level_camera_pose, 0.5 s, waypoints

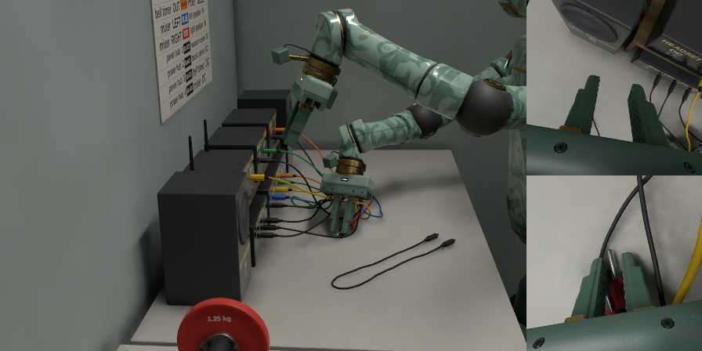R 147 605 1524, -23 87 -45, -89 0 46, 17. L 36 337 1315, -44 90 -5, -10 0 99, 30. Base. Camera 622, -1 30 95, 100 4 0
R537651631477587455411500546017 L509584579456590495490500599030 B500500500

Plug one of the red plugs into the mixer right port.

R540651637478587455410500543017
